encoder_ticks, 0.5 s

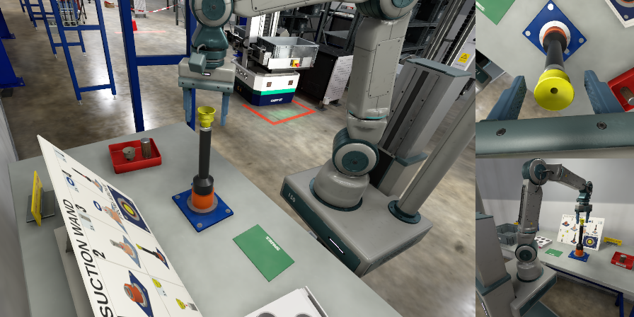R joints 47 6 31 100 -3 75 105, 459 -133 292, 0 1 -100, 86 -51 0, 68. Torso joints 446. Base. Camera 674 352 569, -44 -68 -59, -87 47 11
2585,2118,2403,3184,2014,2901,3248,68,446,0,0,2048

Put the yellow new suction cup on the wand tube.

2583,2114,2400,3151,2017,2938,3246,68,446,0,0,2048
